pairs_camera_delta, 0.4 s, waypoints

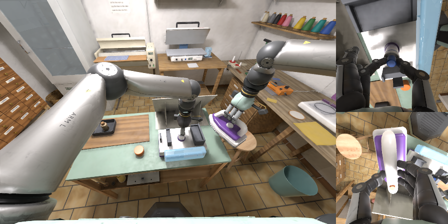R 333 27 571, 0 70 71, -86 37 -36, 22, tips 0 -21 145, 23 18 146, 0 18 146, -23 18 146. L 85 114 670, 0 70 71, -16 70 -69, 16, tips 0 17 145, 23 -78 145, 0 -17 147, -23 -80 145. Base. Camera 705, 0 -70 -71

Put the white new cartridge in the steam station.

R: position x=+0 y=-2 z=-3 rotation rx=+0.1 ry=+0.0 rz=+0.0 grip=-15 thumb thumb_x=+0 thumb_y=+31 thumb_z=-15 index index_x=+0 index_y=-18 index_z=-7 middle middle_x=+0 middle_y=-16 middle_z=-6 ring ring_x=+0 ring_y=-17 ring_z=-6 | L: position x=+0 y=+3 z=+2 grip=-15 thumb thumb_x=+0 thumb_y=-14 thumb_z=-5 index index_x=+0 index_y=+1 index_z=-1 middle middle_x=+0 middle_y=+22 middle_z=-9 ring ring_x=+0 ring_y=+0 ring_z=+0 | base forward=+0 left=+0 turn_left=+0.0
